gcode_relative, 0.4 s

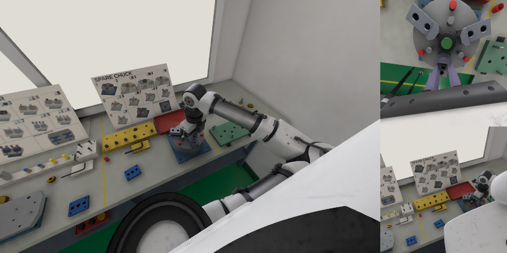R 549 -199 976, 0 0 -100, 38 -93 0, 21. Base. Head -26 49. Camera 240 -34 1446, 60 -29 -75, -44 -90 0

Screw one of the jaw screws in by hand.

G91 G1 X0.0 Y0.0 Z0.0 A0.0 B0.0 C-1.0 S0.2
